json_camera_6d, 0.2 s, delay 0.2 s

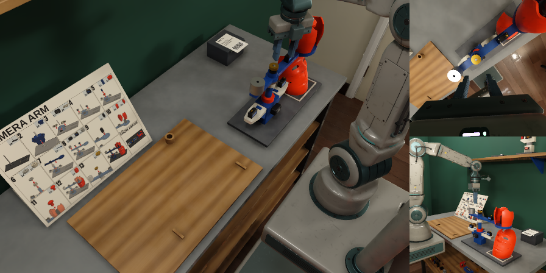R 230 -240 1003, -1 63 78, 95 -24 21, 39. Base. Camera 946, 0 -63 -78
{"arm": {"position": [0.230, -0.240, 1.003], "rotation": [-0.324, -0.736, 0.594, 0.946, -0.245, 0.212], "gripper": 0.039}, "base": [0.000, 0.000, 0.000]}

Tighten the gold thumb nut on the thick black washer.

{"arm": {"position": [0.217, -0.246, 1.038], "rotation": [-0.690, -0.565, 0.452, 0.723, -0.532, 0.440], "gripper": 0.039}, "base": [0.000, 0.000, 0.000]}
